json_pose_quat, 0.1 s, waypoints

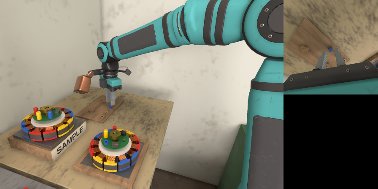R 696 -132 54, 0 0 -100, -96 26 0, 27. Base. Camera 215 364 408, 49 -77 -42, -83 -56 6
{"arm": {"position": [0.696, -0.132, 0.054], "rotation": [0.001, 0.607, -0.795, 0.000], "gripper": 0.027}, "base": [0.000, 0.000, 0.000]}

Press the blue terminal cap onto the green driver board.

{"arm": {"position": [0.697, -0.132, 0.049], "gripper": 0.026}}
